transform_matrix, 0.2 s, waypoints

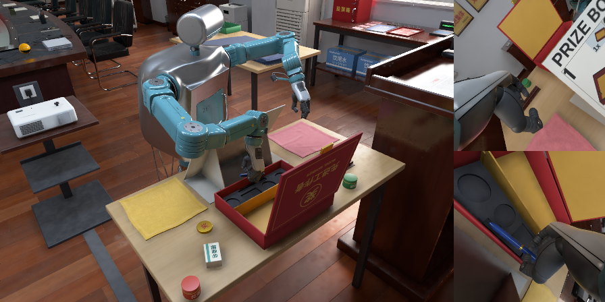R 412 -186 84, -51 -14 -85, 79 -46 -40, 1, tips 18 34 106, 19 56 108, 6 45 63. L 481 161 201, 0 0 -100, -82 57 0, 19, tips 17 -23 106, 17 -70 108, 6 -44 74. Base. Camera 927 -1086 854, -47 71 -53, 85 52 -5
right matrix: 0.338 0.792 -0.508 0.412 0.874 -0.465 -0.143 -0.186 -0.349 -0.396 -0.849 0.084; gripper: 0.001; thumb: 0.018 0.034 0.106; index: 0.019 0.056 0.108; middle: 0.006 0.045 0.063
left matrix: -0.573 -0.820 -0.001 0.481 -0.820 0.573 0.004 0.161 -0.003 0.003 -1.000 0.201; gripper: 0.019; thumb: 0.017 -0.023 0.106; index: 0.017 -0.070 0.108; middle: 0.006 -0.044 0.074
base: 0.000 0.000 0.000

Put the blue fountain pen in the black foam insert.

right matrix: 0.358 0.796 -0.487 0.412 0.885 -0.456 -0.095 -0.186 -0.298 -0.397 -0.868 0.078; gripper: 0.000; thumb: 0.018 0.038 0.104; index: 0.020 0.053 0.105
left matrix: -0.573 -0.820 0.000 0.481 -0.820 0.573 0.005 0.161 -0.004 0.003 -1.000 0.201; thumb: 0.017 -0.023 0.107; index: 0.018 -0.070 0.108
